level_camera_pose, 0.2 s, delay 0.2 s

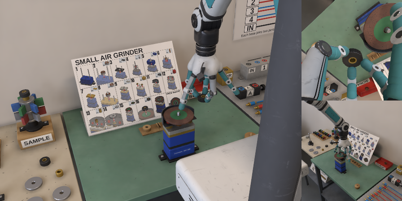R 144 549 902, 0 100 0, -35 0 94, 31, tips 0 -21 145, 93 -30 144, 14 21 146, -14 20 146, -100 -33 140. Base. Camera 775, -3 53 85, 100 5 0
R536637476500600500465500594031t500500500i500500500m500500500r500500500l500500500 B500500500

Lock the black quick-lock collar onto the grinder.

R517641472500600500465500594017t500528481i499500501m484477483r517478483l499500500
